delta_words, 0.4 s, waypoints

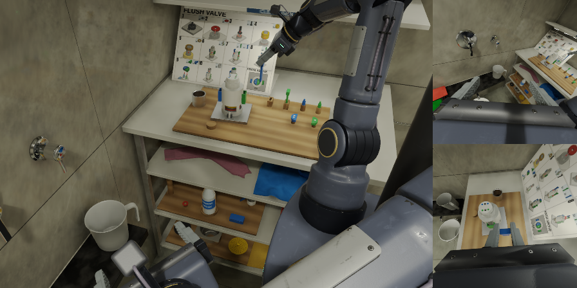R 144 504 1063, -62 76 20, 31 0 95, 23. L -103 412 269, -42 44 80, 83 -17 53, 110. Base. Camera 707, -1 63 78, 100 1 0

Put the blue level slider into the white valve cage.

R left 101 up 53 near 14 ccw 4 close 23 L right 0 B500500500
